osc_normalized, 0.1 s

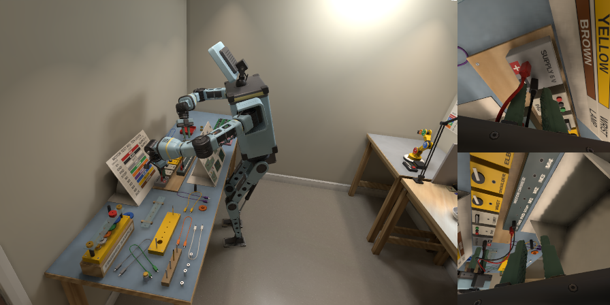R 408 14 202, -19 54 -82, -93 -37 -3, 21. L 539 294 85, -19 -19 -96, 69 -73 1, 21. Base. Camera 296 1605 995, -10 -86 -49, -99 7 8

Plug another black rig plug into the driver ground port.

[0.000, 0.000, 0.000, 0.000, 0.000, 0.000, 0.45, 0.025, 0.021, 0.118, 0.000, 0.000, 0.000, 0.62, 0.000, 0.000, 0.000]
